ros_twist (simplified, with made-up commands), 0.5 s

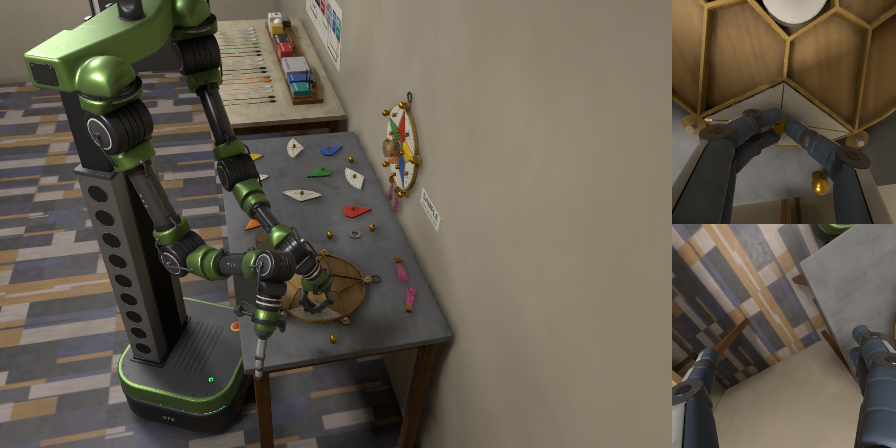R 520 -451 972, 0 0 -100, 0 100 0, 126, tips 0 -75 146, 12 74 147, -12 74 147. L 571 -170 835, 0 0 -100, 99 16 0, 3, tips 0 10 144, 12 -10 146, -12 -10 146. Base. Camera 839 -1263 2110, -15 75 -64, 97 23 4

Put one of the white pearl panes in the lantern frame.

right_twist: {linear: {x: 0.000, y: 0.000, z: 0.000}, angular: {x: 0.00, y: 0.00, z: 0.00}}
right_gripper: {position: 0.126}
right_thumb: {thumb_x: 0.000, thumb_y: 0.000, thumb_z: 0.000}
right_index: {index_x: 0.000, index_y: 0.000, index_z: 0.000}
right_middle: {middle_x: 0.000, middle_y: 0.000, middle_z: 0.000}
left_twist: {linear: {x: 0.000, y: 0.000, z: 0.000}, angular: {x: 0.00, y: 0.00, z: 0.00}}
left_gripper: {position: 0.031}
left_thumb: {thumb_x: 0.000, thumb_y: 0.023, thumb_z: 0.003}
left_index: {index_x: 0.000, index_y: -0.025, index_z: 0.003}
left_middle: {middle_x: 0.000, middle_y: -0.026, middle_z: 0.003}
cmd_vel: {linear: {x: 0.000, y: 0.000}, angular: {z: 0.000}}
